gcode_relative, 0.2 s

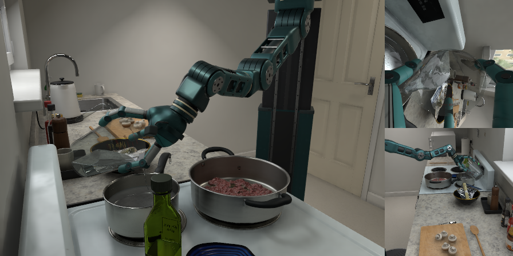R 688 -351 1101, 10 -91 -40, -56 -39 73, 110, tips 0 -64 153, 54 31 153, -54 31 153. Camera 1253 7 1312, -92 -30 -26, -31 95 0

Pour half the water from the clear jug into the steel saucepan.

G91 G1 X0.0 Y0.0 Z0.0 A0.0 B0.0 C0.0 S95.4
